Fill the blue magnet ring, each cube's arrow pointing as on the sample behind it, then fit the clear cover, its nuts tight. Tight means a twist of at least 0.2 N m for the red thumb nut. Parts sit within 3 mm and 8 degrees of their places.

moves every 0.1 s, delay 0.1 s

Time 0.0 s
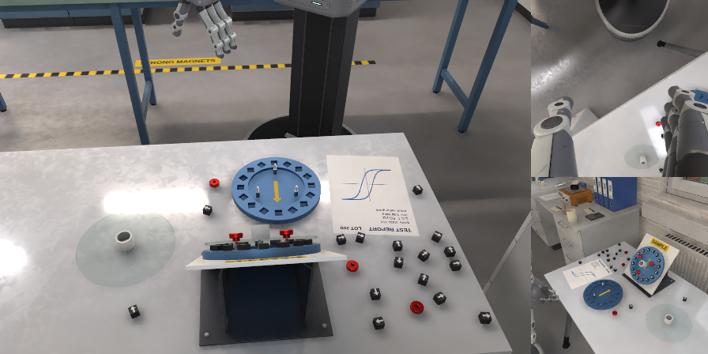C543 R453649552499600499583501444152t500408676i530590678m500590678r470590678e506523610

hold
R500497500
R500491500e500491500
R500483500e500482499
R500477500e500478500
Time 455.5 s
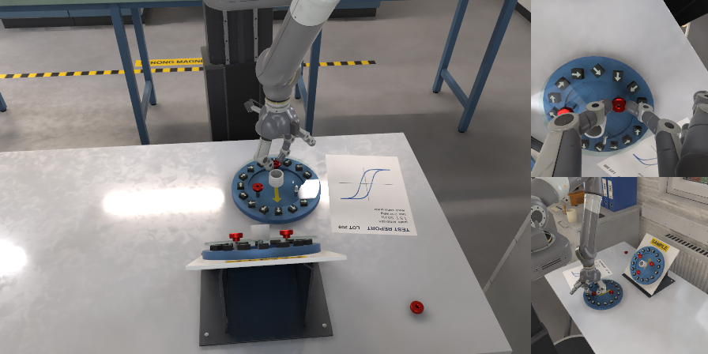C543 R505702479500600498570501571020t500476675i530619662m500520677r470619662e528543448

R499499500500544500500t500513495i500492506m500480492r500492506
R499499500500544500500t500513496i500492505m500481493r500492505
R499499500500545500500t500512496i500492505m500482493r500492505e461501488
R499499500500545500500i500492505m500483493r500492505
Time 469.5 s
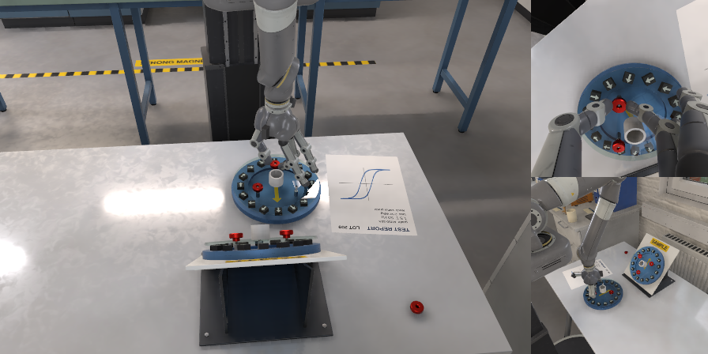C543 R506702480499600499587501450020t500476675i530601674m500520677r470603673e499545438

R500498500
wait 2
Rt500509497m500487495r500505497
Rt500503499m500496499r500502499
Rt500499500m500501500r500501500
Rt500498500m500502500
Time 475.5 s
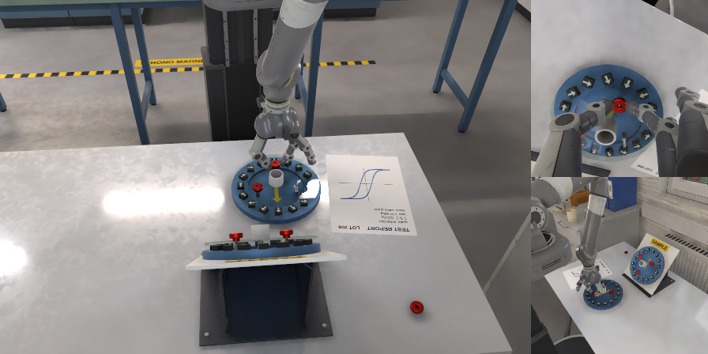C543 R505702480499600498593501537019t500477675i530600675m500520677r470596676e520543444

R500500500500511500500e490500497
R500500500499512500500e492500498
R500499500499512500500
R500499500500511500500
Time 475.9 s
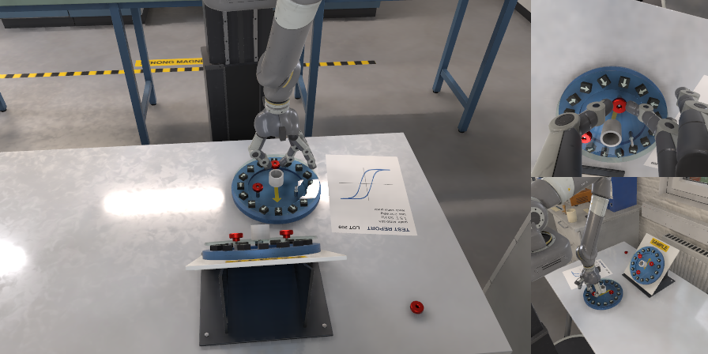C543 R505702480499600498598501521019t500477675i530600675m500520677r470596676e515543442

hold
R500499499500502500500
hold
hold
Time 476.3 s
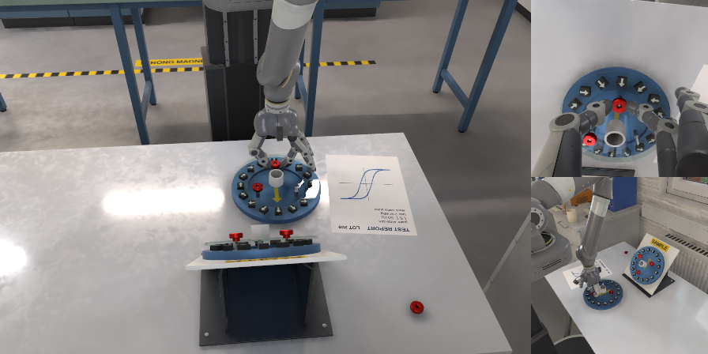C543 R505702480499600498599501511019t500477675i530600675m500520677r470596676e513543442

R500500500500504500500
R500500500500508500500
R500499499500510500500
R500500499500510500500
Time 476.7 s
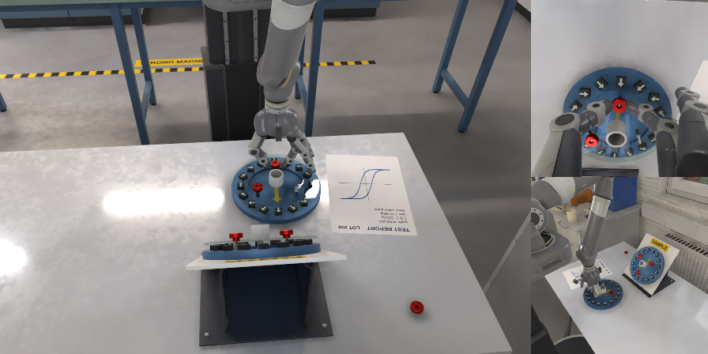C543 R505702480499600498600501505019t500477675i530600675m500520677r470596676e511543441

R500500500500510500500
R500499500500510500500
R500499500500510500500
R500499500500509500500
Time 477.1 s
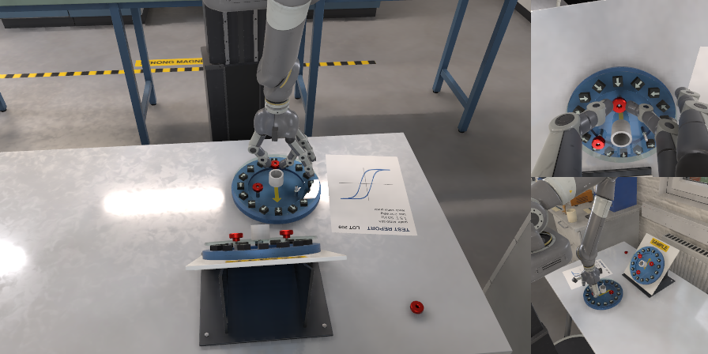C543 R505702480499600499599501490019t500477675i530600675m500520677r470596676e508543440

hold
R500499500500502500500
hold
hold
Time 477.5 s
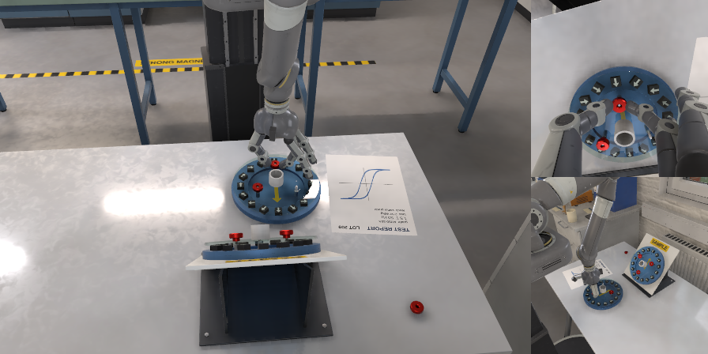C543 R505702480499600499598501482019t500477675i530600675m500520677r470596676e506544440

hold
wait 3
R500498500500505501500
R500498500500509501500
R500499500500510500500
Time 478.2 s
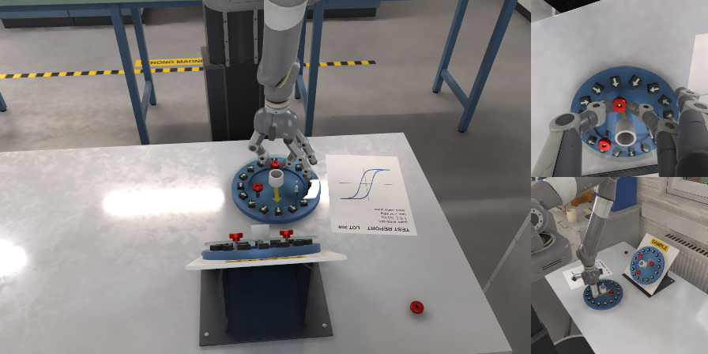C543 R505702480498600499597501477019t500477675i530600675m500520677r470596676e506544440

R500499500500511500500
R500499500500511500500
R500499500500511500500e488501497
R500499500500510500500e488501497
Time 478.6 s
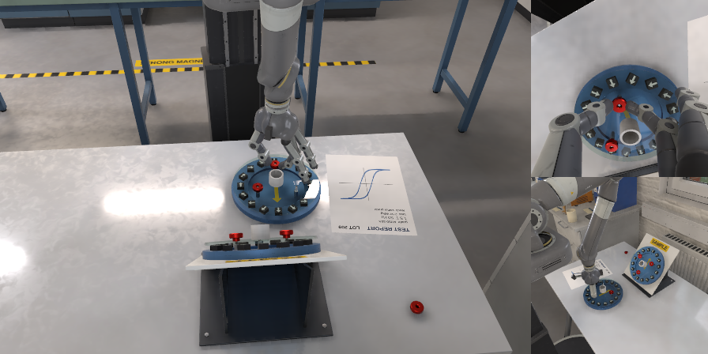C543 R505702480498600499592501462019t500477675i530600675m500520677r470596676e503544439

R501500500500510500500
hold
hold
R501499500500501500500t500520492m500470486r500499500
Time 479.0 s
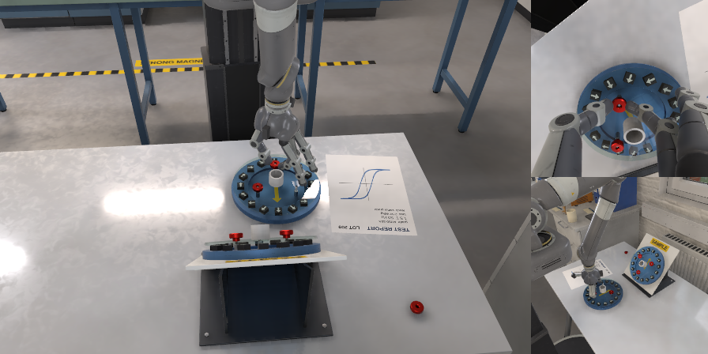C543 R506702480498600499588501452019t500477675i530600675m500520677r470596676e499545438

Rt500507498m500489497
Rt500499500m500501500r500501500
Rt500498500m500502500r500501500
Rt500497500m500503500
Rm500503500
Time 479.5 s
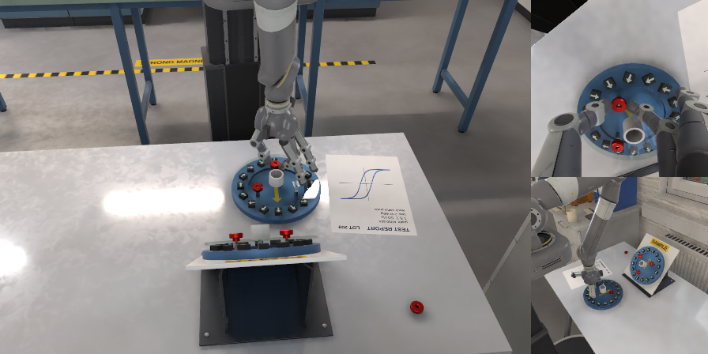C543 R506702480498600499588501452024t500475676i530600675m500522677r470596676e499544438

hold
Rt500499499
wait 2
R500500500500496500500t500499500i500509494m500501500r500510494
R499500501500477500500t500499501i500514491m500502500r500516490
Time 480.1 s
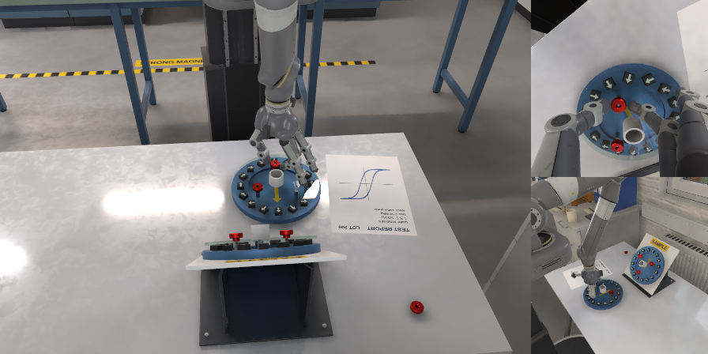C543 R506702480498600499588501452029t500472675i530600675m500524677r470596676e499544438

R499500501500457500500i500515490r500517490
R500500500500448500500t500499501i500516489m500502501r500518487e541496511
R500499500500446500500i500512491r500514490e542497513
R500499500500447501500t500499500i500509493r500510492e543499515
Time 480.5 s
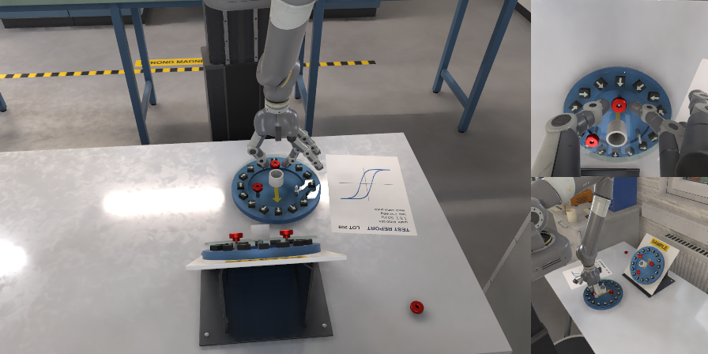C543 R505702480500600498599500515032t500471676i530618663m500527678r470617663e511543441

R500500500499451501500e541501516
R500501500500470500500r500501499e526502511
R500500500500490500500i500501499r500503497e510500505
Re502500501
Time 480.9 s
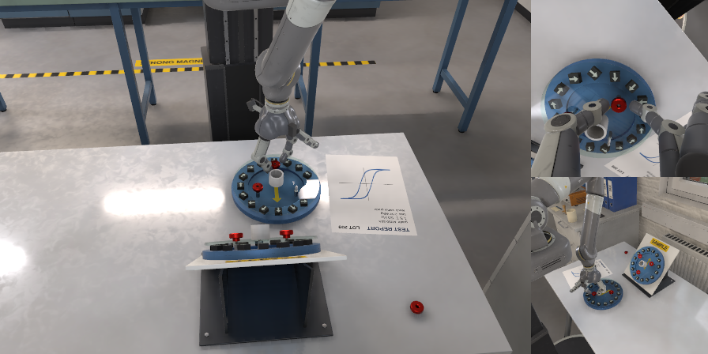C543 R505702479501600498574500568033t500471676i530624658m500527678r470622660e526543447

hold
Rt500504500m500495499r500503497
Rt500505500m500494499
Rm500494500
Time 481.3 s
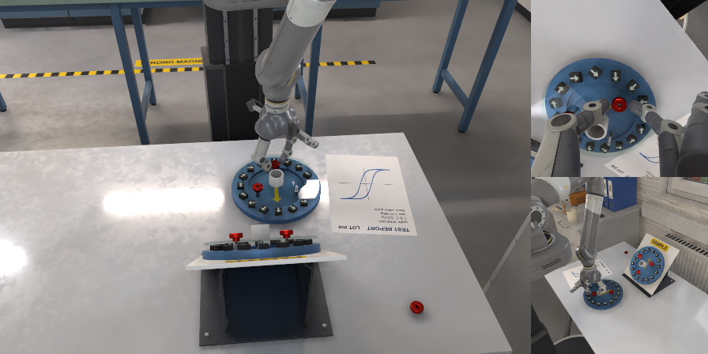C543 R505702479501600498574501567030t500472676i530623658m500525678r470622660e527543447

Rt500505500m500495500r500503497
Rt500505500m500501500
Rt500509497i500499500m500486495r500502498
Rt500519492i500496503m500470486r500499501
R500500501t500527487i500493506m500458477r500495504
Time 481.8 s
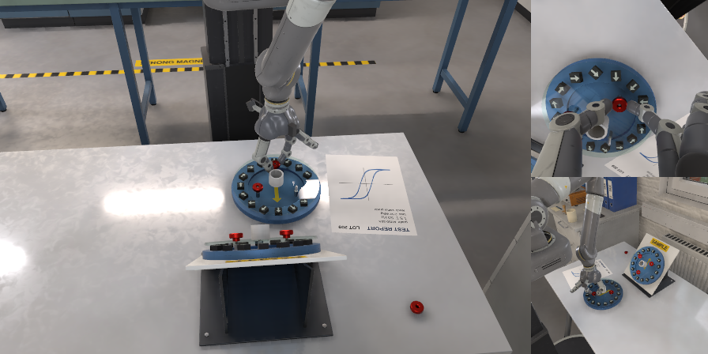C543 R505702479501600498574501567022t500476676i530621660m500521678r470620661e527543447

Rt500526488i500494505m500460479r500493506
Rt500527488i500495504m500460479r500492506
Ri500495503r500493505
Ri500495503r500495503
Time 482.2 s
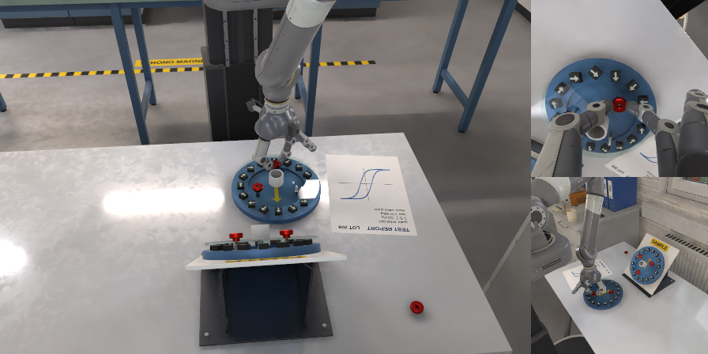C543 R505702479501600498574501567020t500477675i530613667m500520677r470612668e527543447

hold
R500499501500501500500i500494504r500501499
R500499501500504500500i500493504
R500499501500508500500
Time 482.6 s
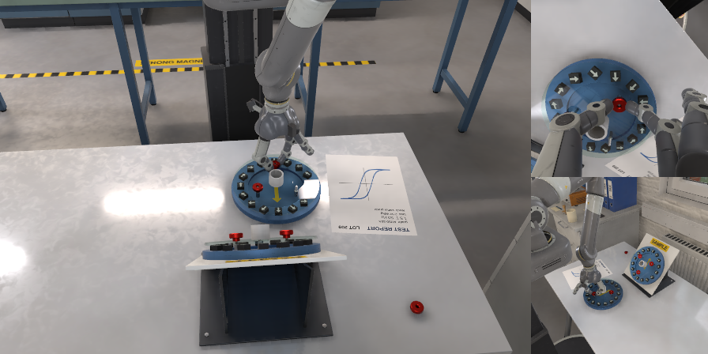C543 R505702479501600498575501566019t500477675i530607671m500520677r470603673e526543447

R500499501500510500500
R500499500500510500500i500497501
R500499500500511500500
R500499500500511500500i500496502
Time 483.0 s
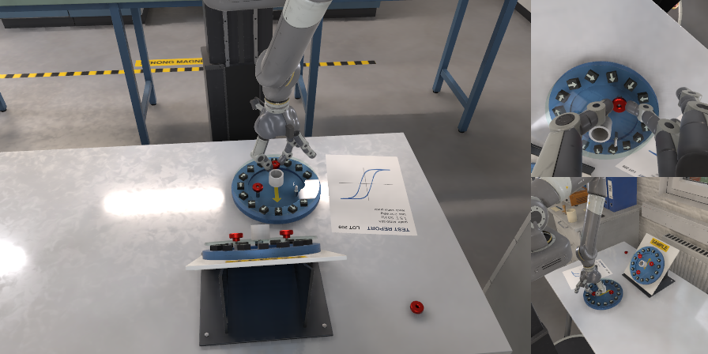C543 R505702479500600498584501554019t500477675i530600674m500520677r470603673e524543446

R500499500500511500500i500496502
R500499500500511500500
R500499501500511500500
R500499501500511500500
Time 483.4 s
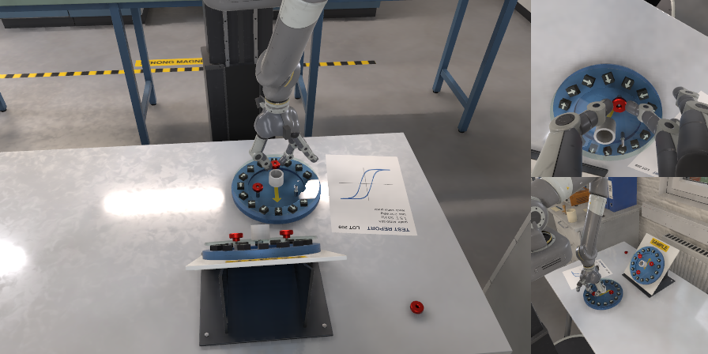C543 R505702479500600498591501540019t500477675i530596676m500520677r470603673e520543444

R500500501500511500500
R500500501500511500500
R500500500500511500500
R500500500500510500500
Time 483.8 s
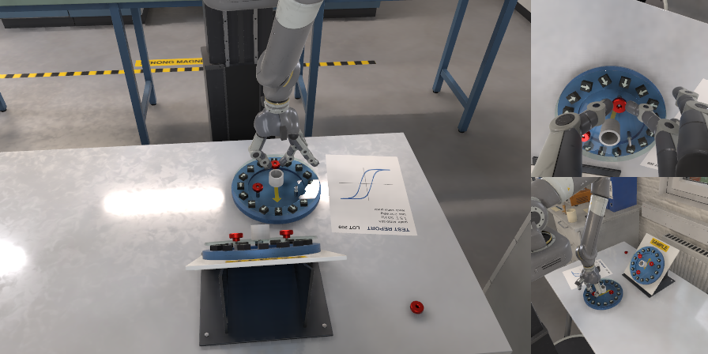C543 R505702480500600498597501526019t500477675i530596676m500520677r470603673e517543443

R500500500500507500500
hold
hold
hold
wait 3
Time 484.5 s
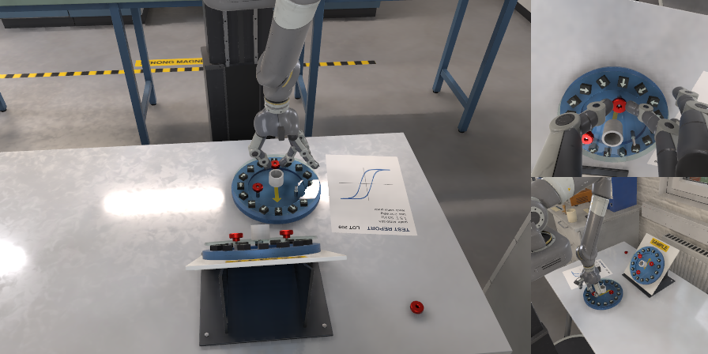C543 R505702480500600498598501519019t500477675i530596676m500520677r470603673e515543442

R501500500500506500500
R501500500500511500500e491500497
R501500499500513500500e489500497
R501500499500512500500e490500497
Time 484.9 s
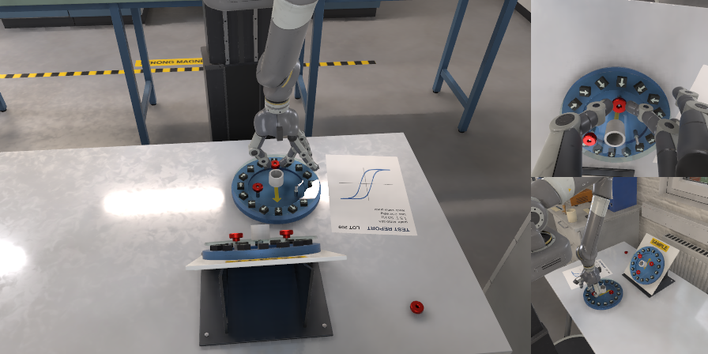C543 R505702480499600498600501509019t500477675i530596676m500520677r470603673e513543442

R501500499500512500500e490501497
R501500499500513500500e490501497
R500500500500513500500e490501498
R500500502500511500500e491501498
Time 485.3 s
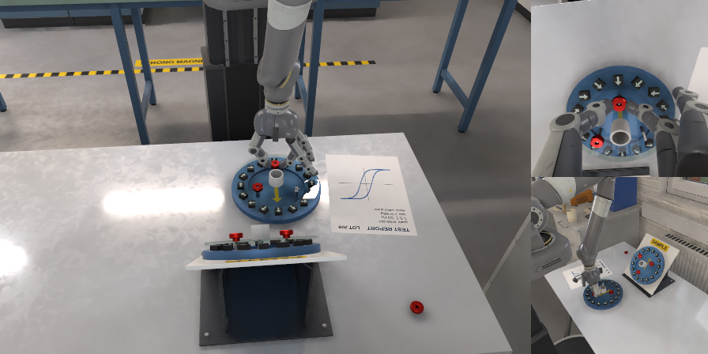C543 R505702479499600498600501492019t500477675i530596676m500519677r470603673e509543440

R501499503500507500500e495501499
Re498501499
hold
hold
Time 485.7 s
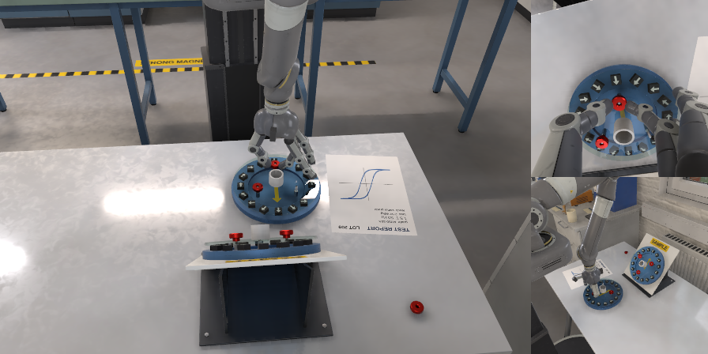C543 R505702479499600498599501484018t500477675i530596676m500519677r470603673e506543440

Rt500521491i500499500m500470486r500504498
Rt500507498m500489497r500501499
Rt500499500i500501500m500501500r500501500
R501500503t500498500i500501500m500502500r500499501
Rt500497500m500503500r500496503
